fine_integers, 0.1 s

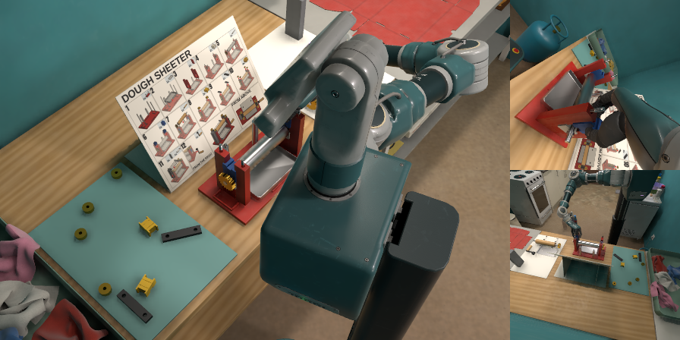R 289 -487 152, 44 -1 -90, 28 95 13, 22, tips 15 26 124, 24 63 125, 7 63 126, -10 43 56, -22 42 51. Base. Camera -39 460 1220, 25 -55 -80, -91 -41 0
28856,-48709,15186,4159,26520,846,2216,1476,2589,12427,2447,6275,12537,659,6333,12621,-991,4299,5610,-2171,4156,5065,0,0,0

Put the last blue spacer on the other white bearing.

28846,-48743,14620,4181,26526,855,717,1793,4424,11921,2308,5424,12255,584,5283,12223,-1003,4322,5604,-2096,4073,5131,1,-22,0
